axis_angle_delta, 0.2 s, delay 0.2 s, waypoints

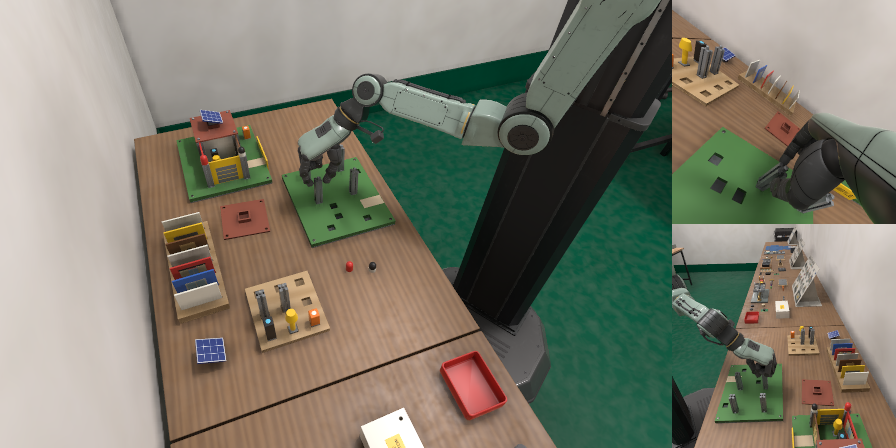R 285 -456 895, 3 -2 -100, 82 -58 4, 11, tips 19 35 148, 20 79 150, 8 53 78, -13 51 69. Base. Camera 914 95 1675, -52 -41 -75, -63 78 1

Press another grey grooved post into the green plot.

position: 0.0 0.0 -0.1; gripper: 1.4; thumb: 0.0 -0.2 0.0; index: -0.1 0.1 0.0; middle: 0.0 -0.1 0.9; ring: 0.0 -0.3 0.8
base: 0.0 0.0 0.0
